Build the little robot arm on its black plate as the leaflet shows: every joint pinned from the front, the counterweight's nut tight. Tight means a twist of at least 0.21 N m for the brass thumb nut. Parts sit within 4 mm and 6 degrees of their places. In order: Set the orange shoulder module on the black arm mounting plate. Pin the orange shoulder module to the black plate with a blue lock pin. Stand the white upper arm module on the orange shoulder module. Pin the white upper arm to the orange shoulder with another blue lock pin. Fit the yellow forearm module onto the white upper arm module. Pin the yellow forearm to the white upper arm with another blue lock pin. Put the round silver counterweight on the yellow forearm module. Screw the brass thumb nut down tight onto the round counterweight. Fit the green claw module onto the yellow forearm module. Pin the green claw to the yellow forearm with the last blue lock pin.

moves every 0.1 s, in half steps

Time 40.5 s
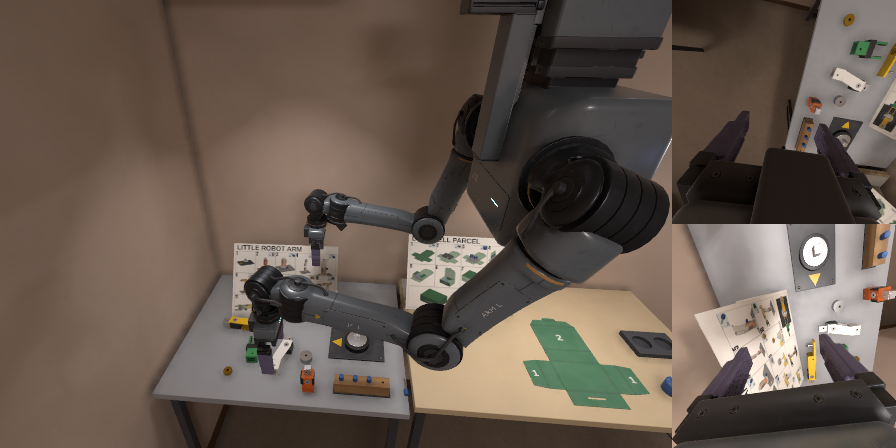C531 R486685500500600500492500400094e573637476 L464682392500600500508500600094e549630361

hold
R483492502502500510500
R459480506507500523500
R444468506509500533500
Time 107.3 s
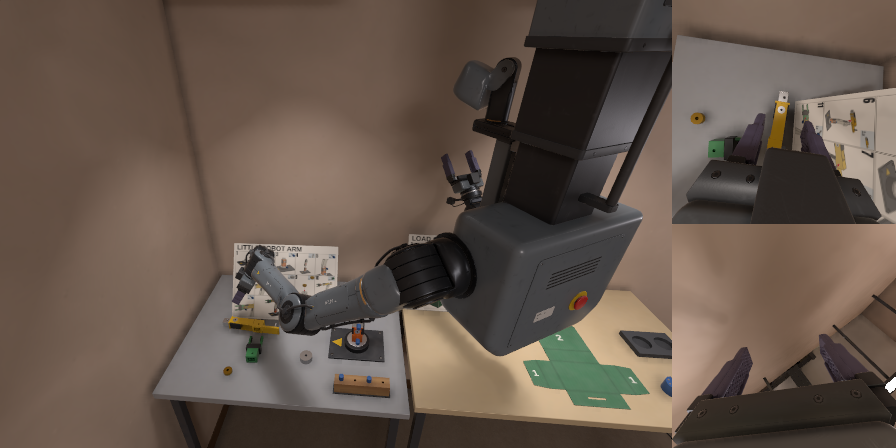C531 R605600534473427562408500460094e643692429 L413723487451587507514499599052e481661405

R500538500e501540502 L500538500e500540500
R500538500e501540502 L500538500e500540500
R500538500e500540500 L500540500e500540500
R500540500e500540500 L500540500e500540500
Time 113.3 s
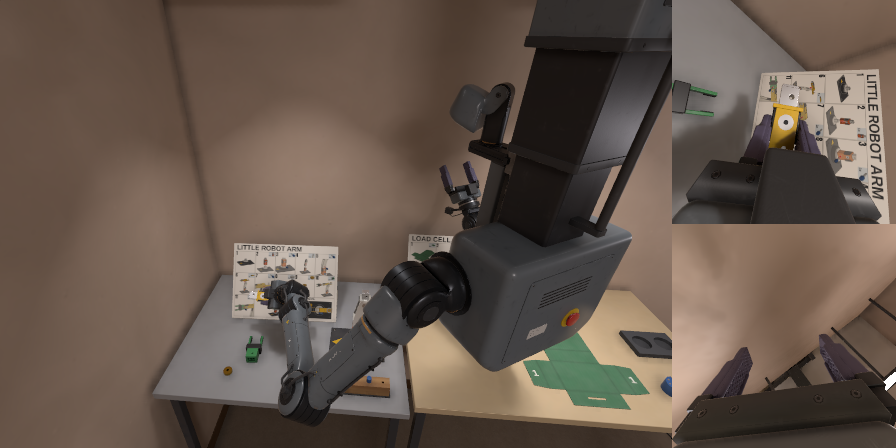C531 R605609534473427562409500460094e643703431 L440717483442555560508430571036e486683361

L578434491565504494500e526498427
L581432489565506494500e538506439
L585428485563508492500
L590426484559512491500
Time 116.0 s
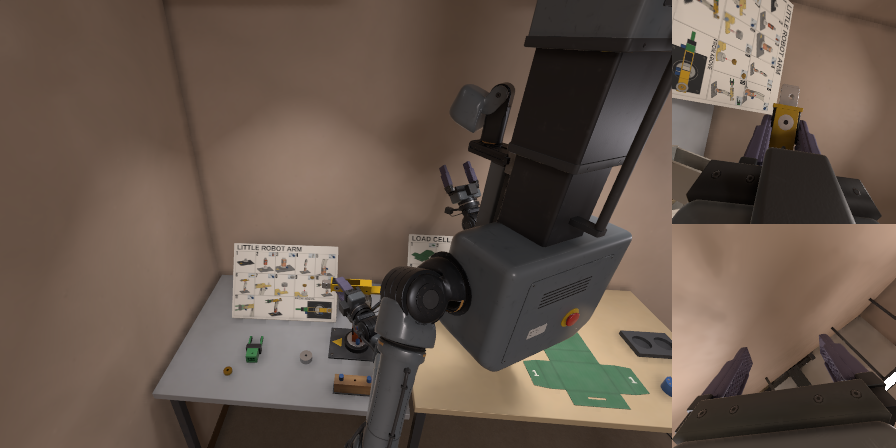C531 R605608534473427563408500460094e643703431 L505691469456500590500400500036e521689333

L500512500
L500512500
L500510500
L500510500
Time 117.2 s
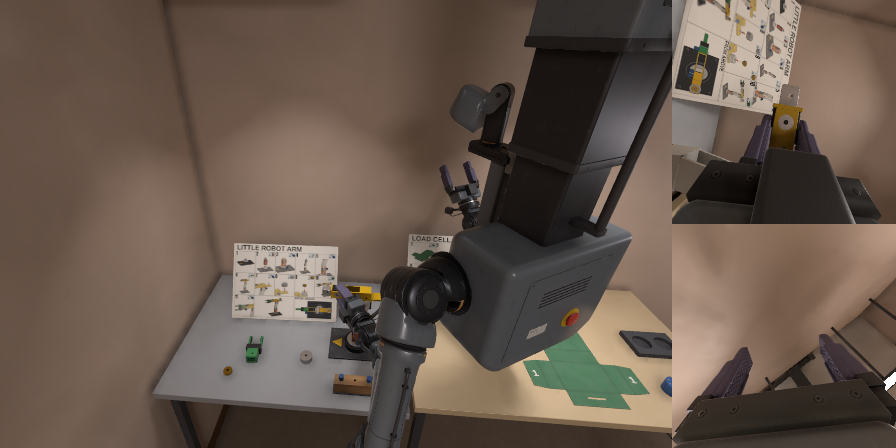C531 R605608534473427563408500460094e643703431 L505698469457500590499400499036e522690333

L500504500498500501514
hold
hold
hold
hold
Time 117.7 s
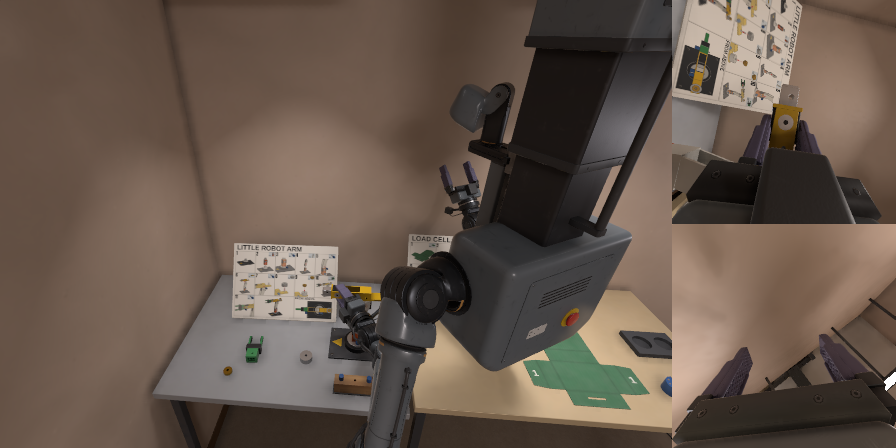C531 R605608534473427563408500460094e643703430 L505698469457500590499400500044e522690333

hold
hold
hold
L513500474
L526500446500500500490e503472456
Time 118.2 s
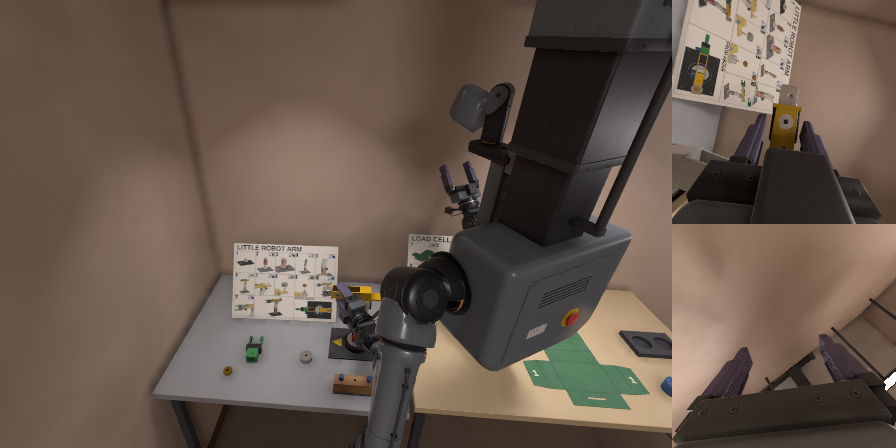C531 R605608534473427562408500460094e643703431 L506698467457500590500400500050e522688331

L536504424495502504500
L542506415490504510500
L538520413477510526500
L531534418464518542500
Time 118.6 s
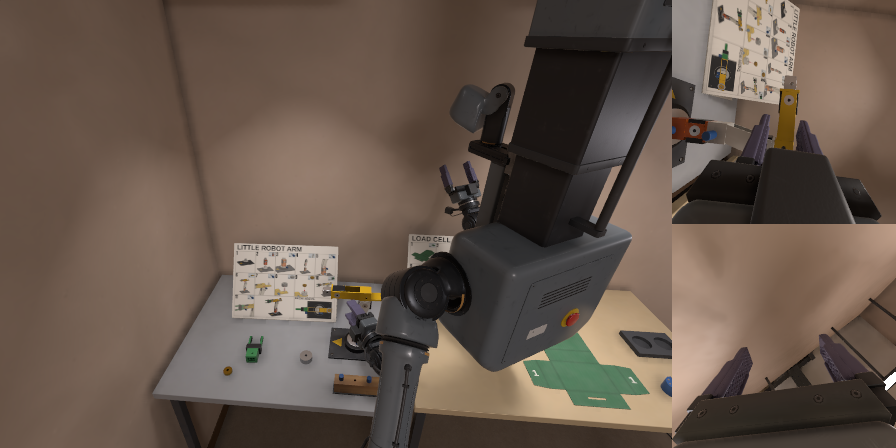C531 R605608534473427562408500460094e643703431 L514701449460505592510401510040e520676316

L522538428461522547500
L519540438462524549500
L520540442463528550500e430436490
L518538446465530549500e409442512
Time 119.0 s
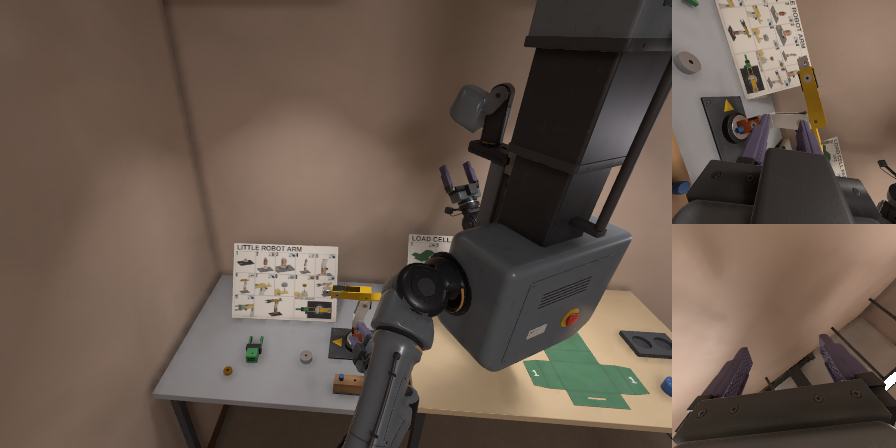C531 R605608534473427562408500460094e643703431 L519709434474519595550419531040e506660310

L517538448468532549500e398452533
L515540449471534550500e403458545
L515544449472536548500e418462548
L517546448475536549500e442468537
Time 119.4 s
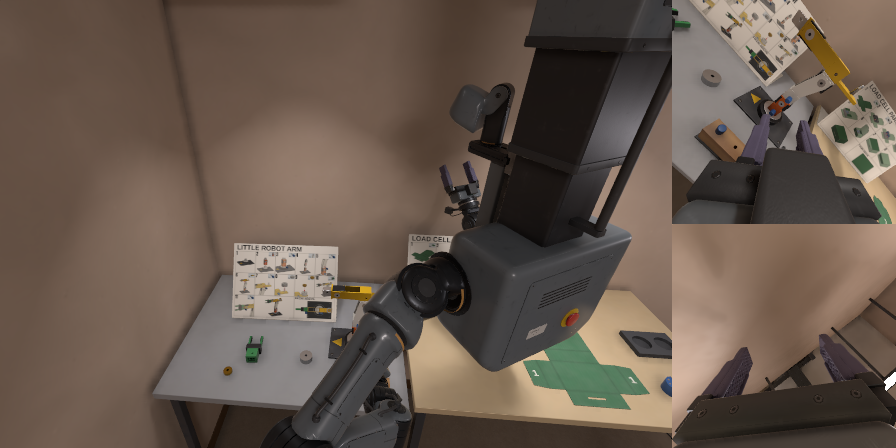C531 R605608534473427562408500460094e643703431 L523718422489534593583452528040e485649319

L517548445479538548500
L520552445480542545500e469478522
L521560450483540542500e478494520
L518564462486536537500
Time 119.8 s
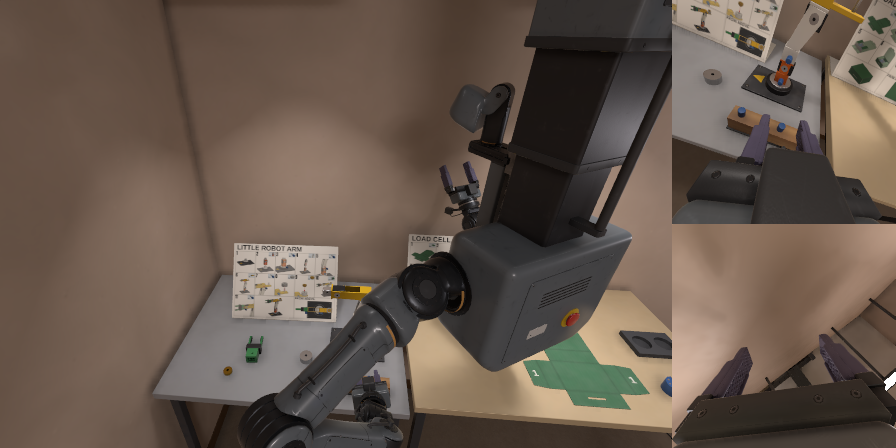C531 R605609534473427563408500460094e643703431 L527730410502546589599488503040e478645324

L515554493490524523500
L509538521496512511500
L504520520
L501506507
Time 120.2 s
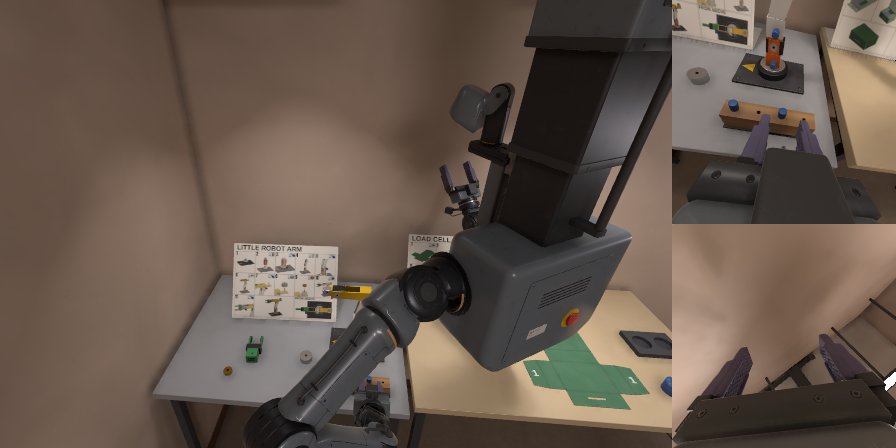C531 R605608534473427562408500460094e643703431 L529739411507549587600500492040e480650324

hold
L500498500
hold
hold
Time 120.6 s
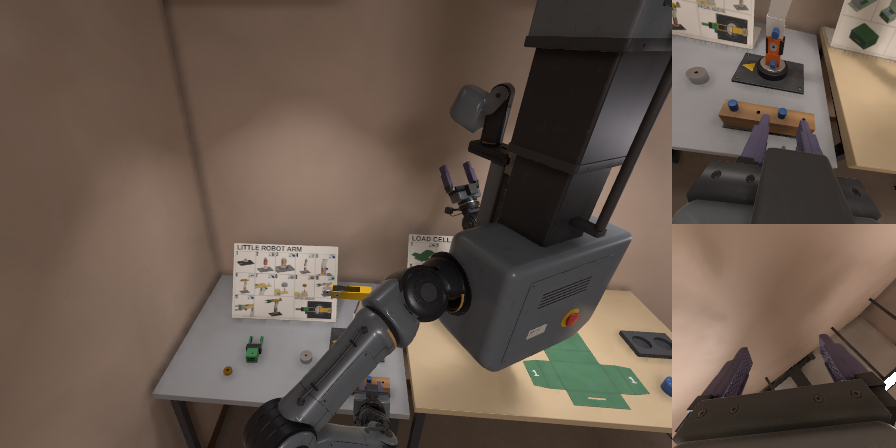C531 R605608534473427562408500460094e643703431 L529739411507550587600500492040e480650324

hold
L499510518498502501500
L499520537
L501522546
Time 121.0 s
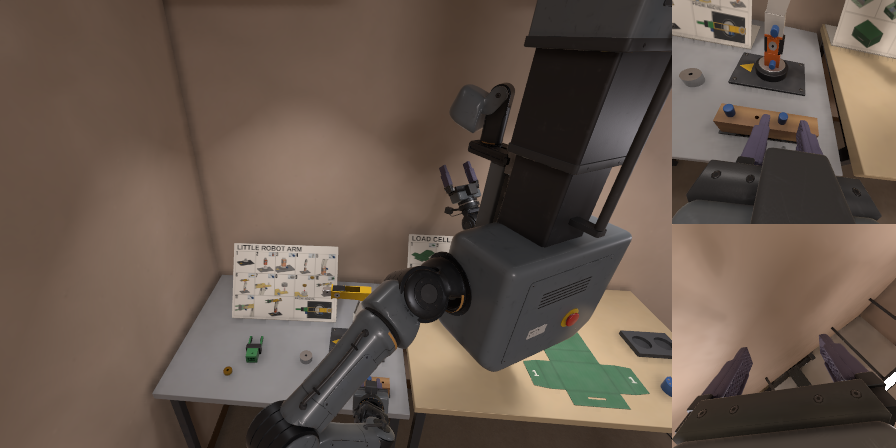C531 R605608534473427563408500460094e643703431 L529742416508550586600500491040e481652325

L502522544
L502520534
L502514522
L500508510
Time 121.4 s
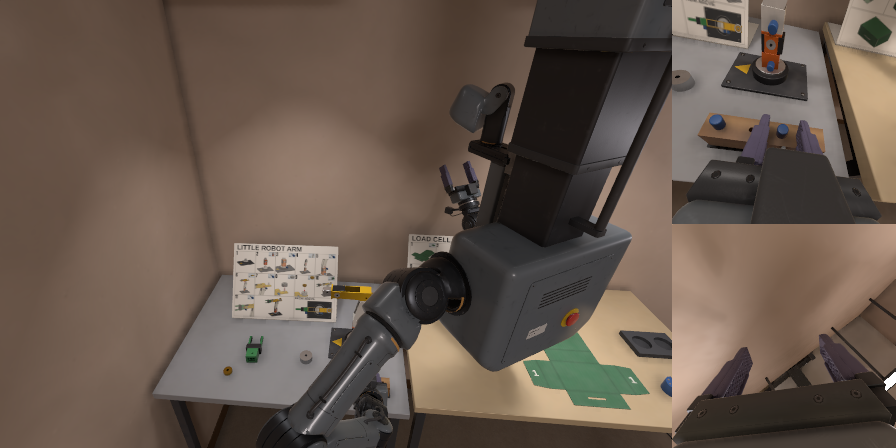C531 R605608534473427563408500460094e643703431 L529746423508550586600500491040e484659326

hold
hold
L500500500500500500460
hold
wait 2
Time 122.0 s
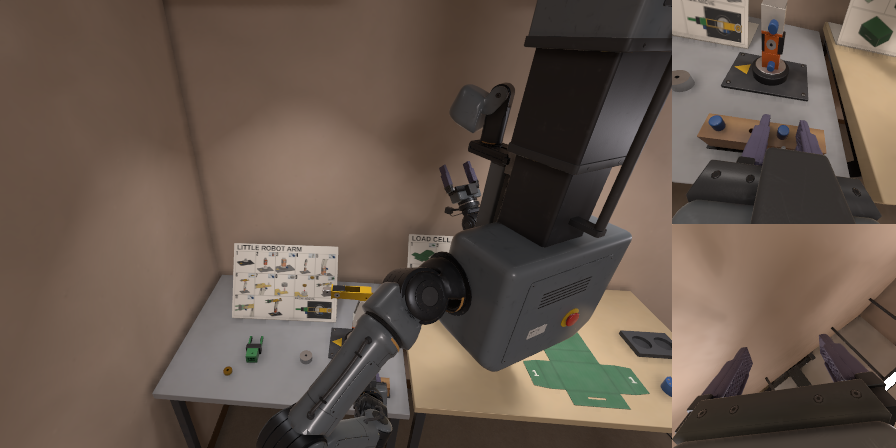C531 R605608534473427563408500460094e643703431 L529746423508550586600500491031e484659326

hold
hold
hold
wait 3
L502472499
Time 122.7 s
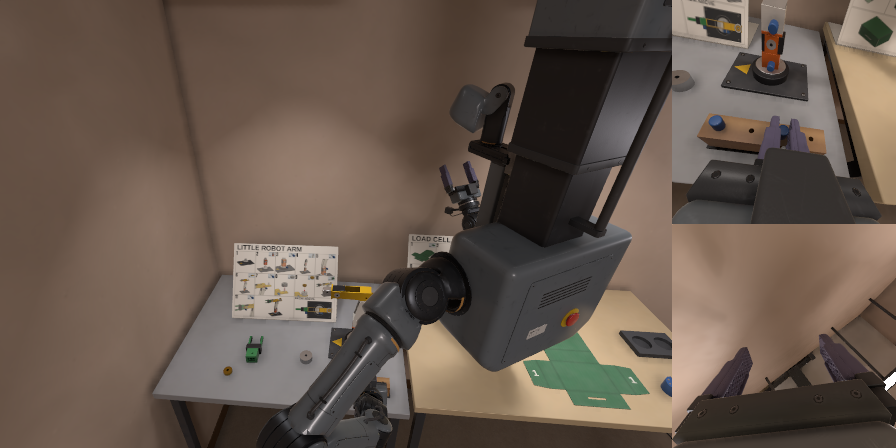C531 R605608534473427562408500460094e643703431 L529746423508550586600500491014e484659326

L500444500
L498426501503506500500
L499418506509514505500
L499428514520528512500
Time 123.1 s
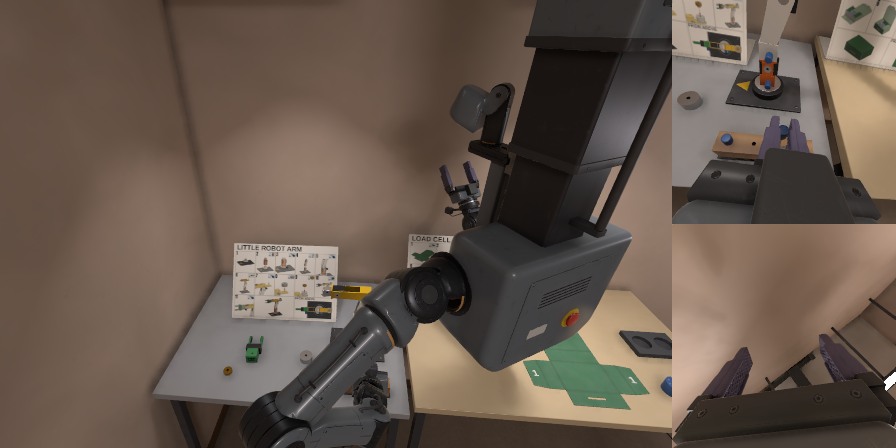C531 R605608534473427562408500460094e643703431 L529731423511548587599502486014e476648328

L499442521532542518500
L499452524539546520500
L499458521542546520500
L498462520545542520500
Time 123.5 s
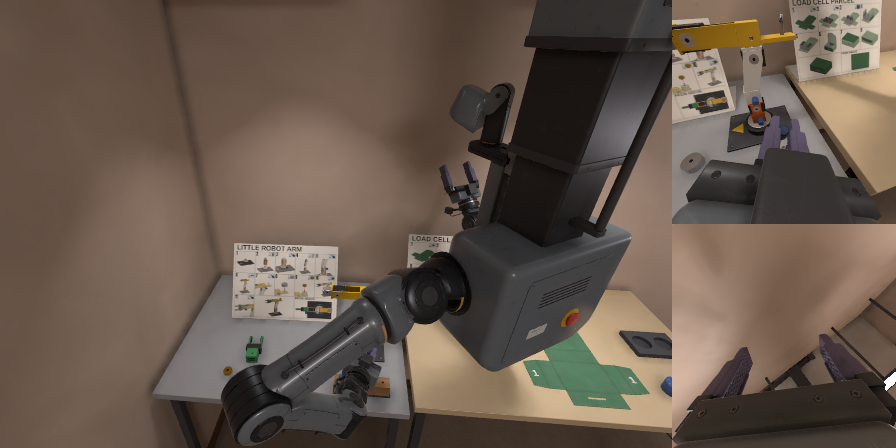C531 R605608534473427563408500460094e643703431 L529719428536526590588524458014e469641335

L496464521549538519500
L498466520551536518500
L498466520552532517500
L496466521555528517500
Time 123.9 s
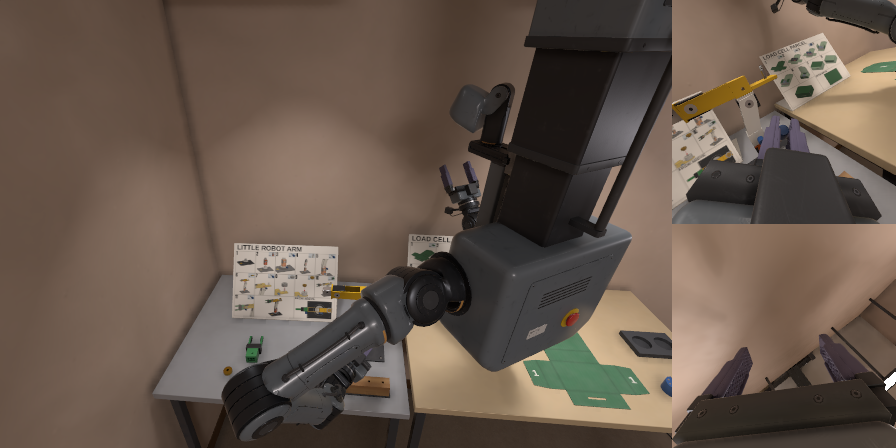C531 R605608534473427563408500460094e643703431 L529711432558499582569554452014e469644337

L496466521557526516500
L496466521557524513500
L495468522558520512500
L494468528560516508500
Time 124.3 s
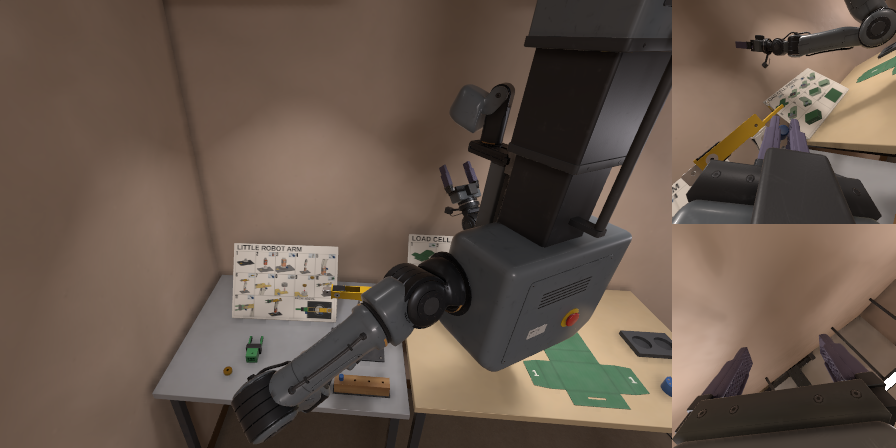C531 R605608534473427563408500460094e643703431 L528704437572473563555578471014e471655342

L494468533559514506500
L499478540544510503500
L500488541527506501500
L500496526
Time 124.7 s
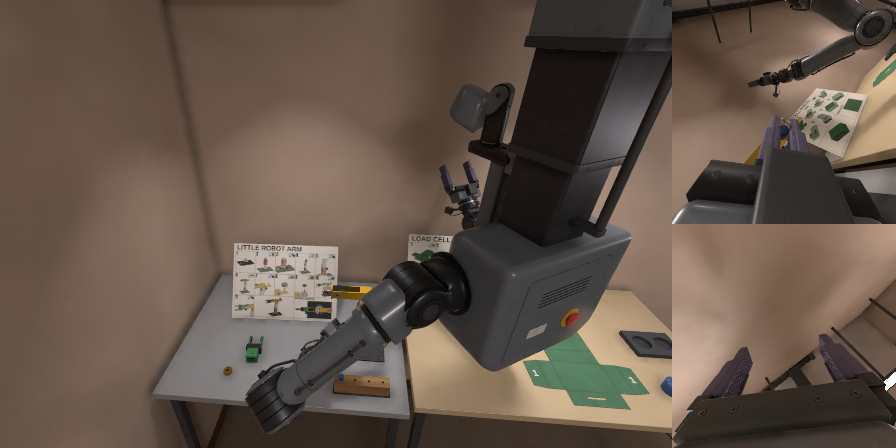C531 R605608534473427563408500460094e643703431 L527699446578456545552585495014e473666352

hold
hold
hold
hold
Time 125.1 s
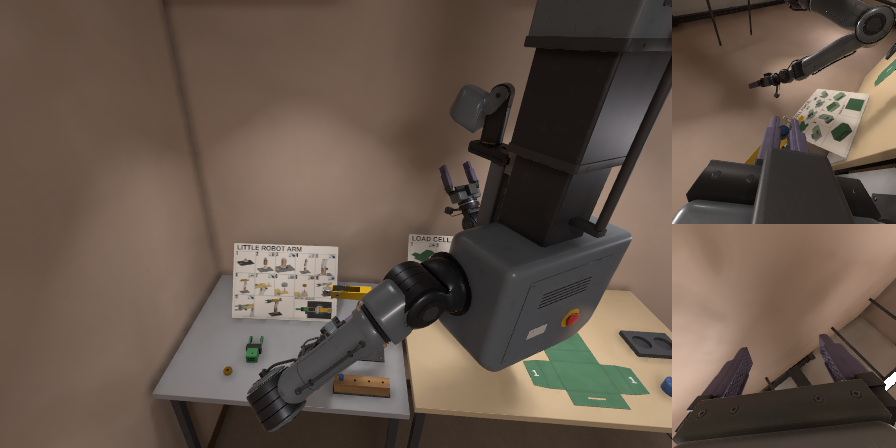C531 R605608534473427563408500460094e643703431 L527699446578456544552586496014e473666353

hold
hold
hold
L504498502502500499500
L505496503503500497500
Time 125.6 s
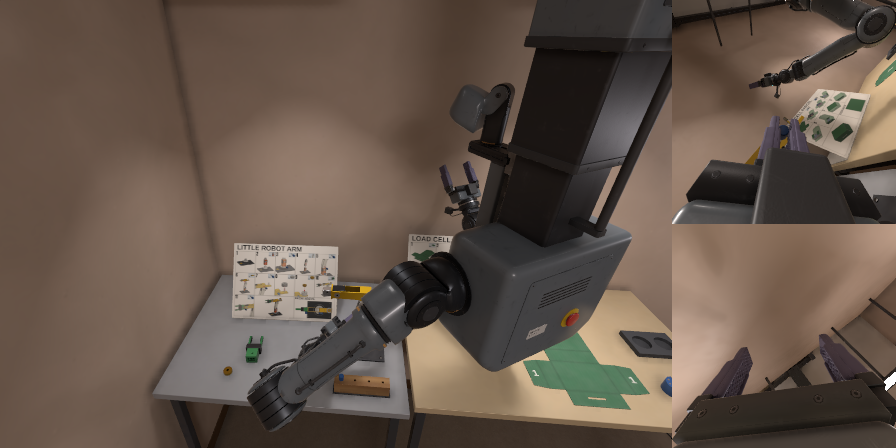C531 R605608534473427563408500460094e643703431 L528699447577455544552585496014e473666353

L503496507
L502500512
L502500512
L502500512
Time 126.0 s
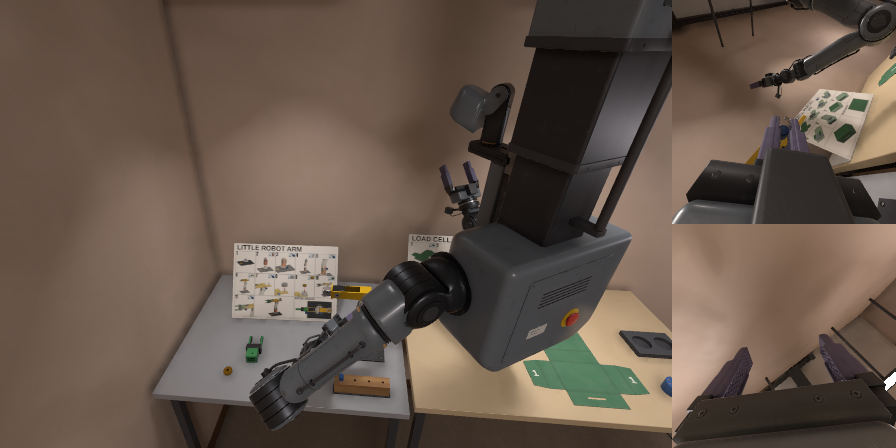C531 R605608534473427562408500460094e643703431 L528698449577454544553585497014e474668354

L500500510
L500500510
L500500510
L502498512497500500500
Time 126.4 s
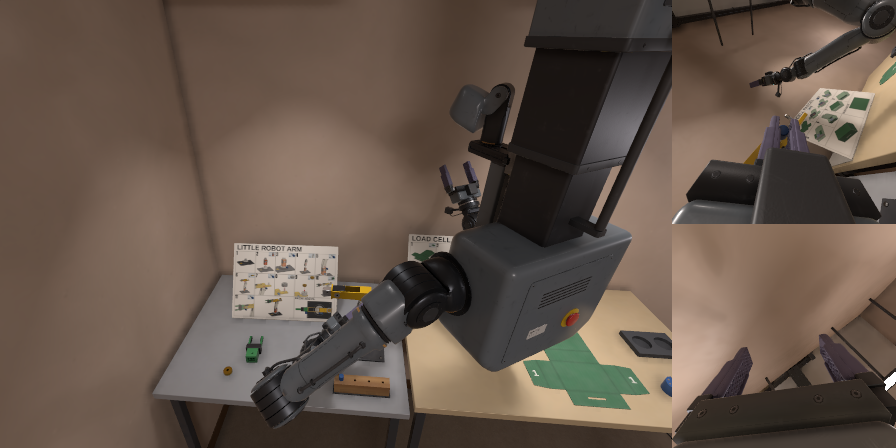C531 R605608534473427563408500460094e643703431 L528698451577454544552585496014e474669356

L502498512496500501500
L502498512496500501500
L500500513
L500500513
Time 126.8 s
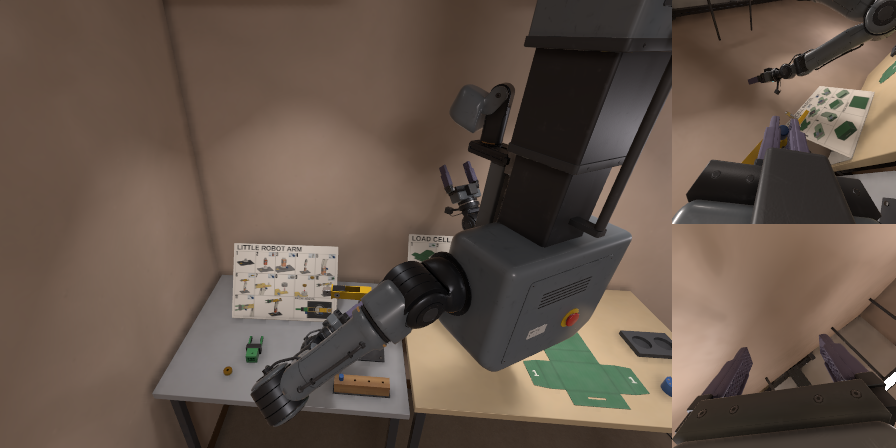C531 R605608534473427563408500460094e643703431 L529698454577456545552585494014e474669357

L500500510
L500500510
L502500512
L502500512
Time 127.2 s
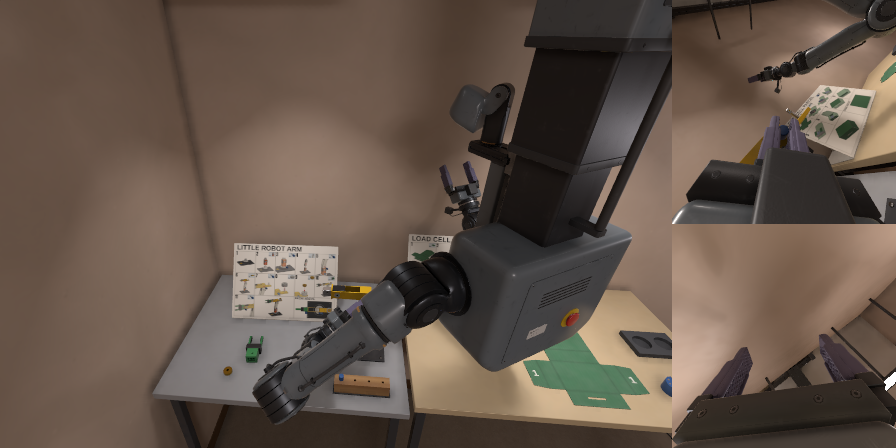C531 R605608534473427563408500460094e643703431 L529698456577456545552585494014e474670359

L500500510
L499500511
L500500513
L502500512
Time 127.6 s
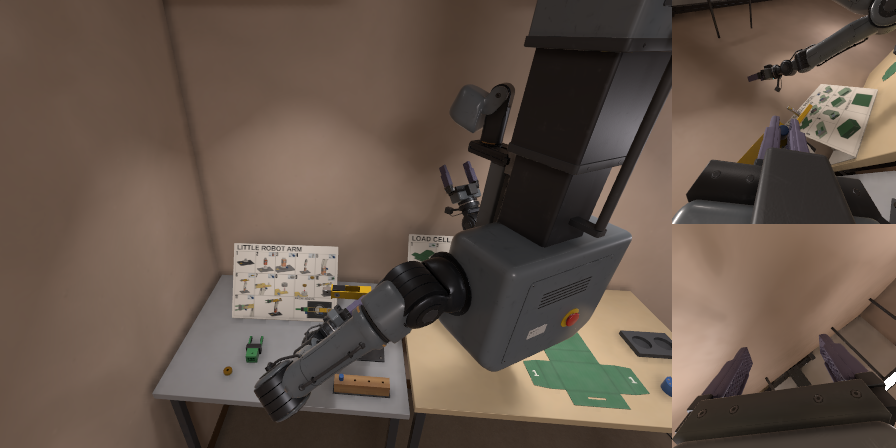C531 R605608534473427563408500460094e643703431 L529698459578456545552585494014e475671360

L502500512
L500500510
L498500501503498500500
L499502493
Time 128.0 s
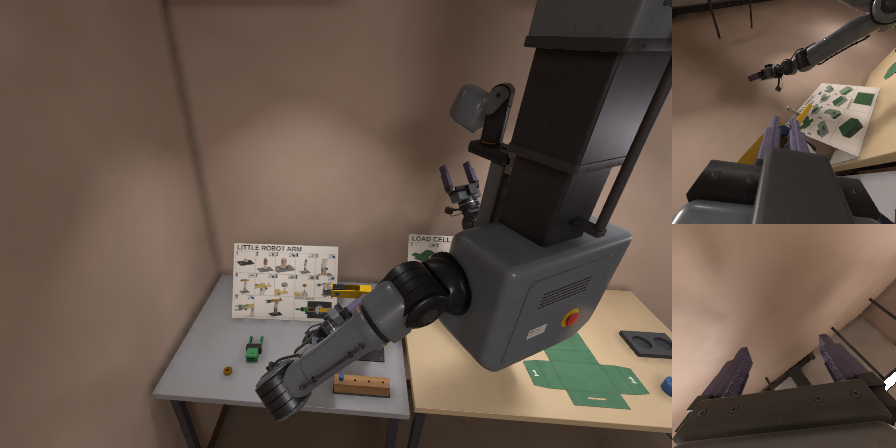C531 R605608534473427562408500460094e643703431 L529698460577455545552585496014e475672361

L500502490503500500511
hold
L500500500502500499500
hold
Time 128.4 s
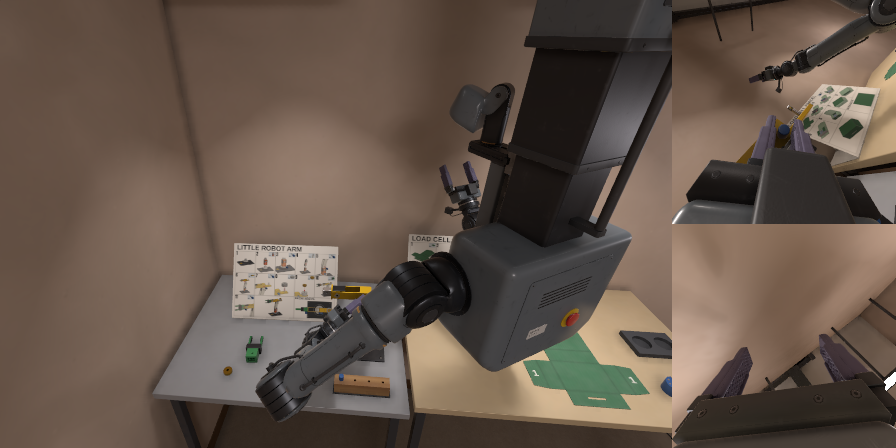C531 R605608534473427563408500460094e643703431 L529698459577454544553585497025e475672361

L500500500
hold
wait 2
L480512488
L459526474497502503540
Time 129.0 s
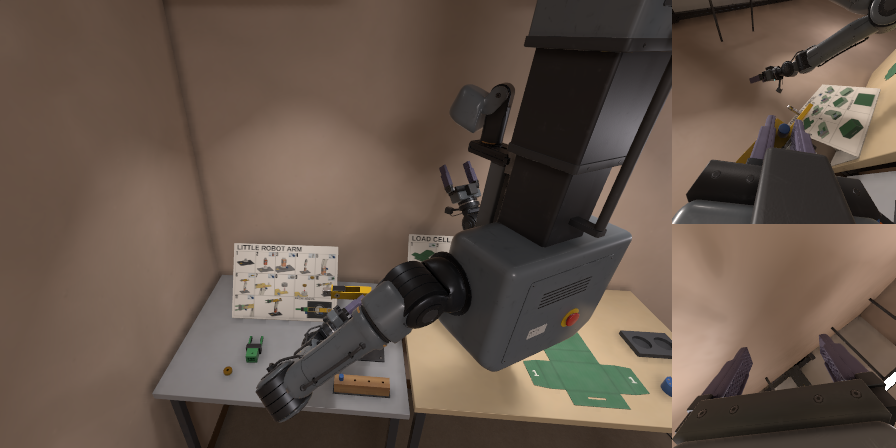C531 R605608534473427562408500460094e643703431 L527699458577454544553585497025e475672360

L443536461485508510540
L435540455471516521540
L435540458460520527537
L435540465453522531500
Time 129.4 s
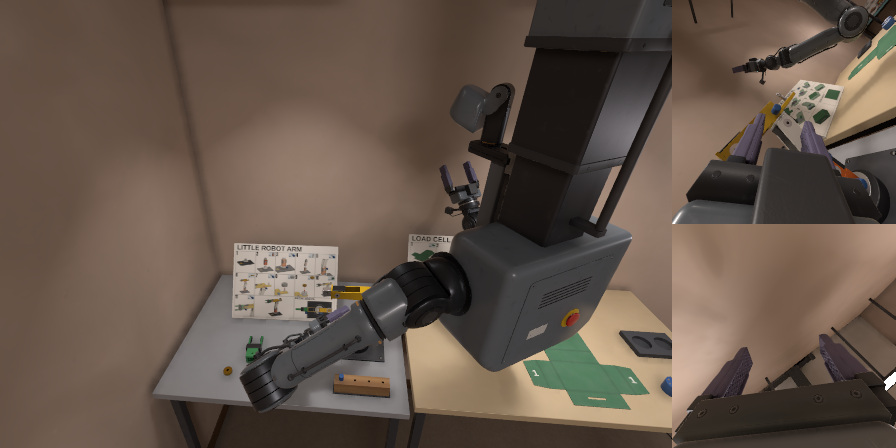C531 R605608534473427562408500460094e643703431 L514708449587474543539588474060e467659360

L438542471450520533500
L437540476448516534500
L438540481447512536500
L439540485448510537500e483458539
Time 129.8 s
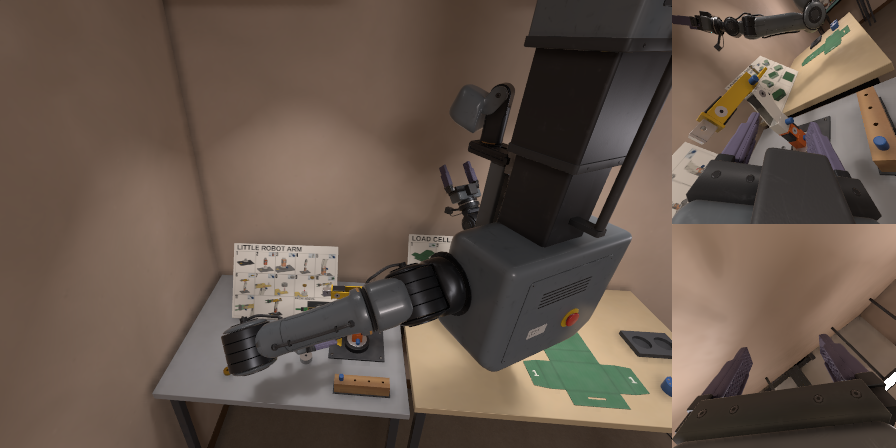C531 R605608534473427563408500460094e643703431 L500717443593513535512577438068e459643367

L440540492447506540500
L441540497447504540500
L437542502447500540500
L435544509449498542500
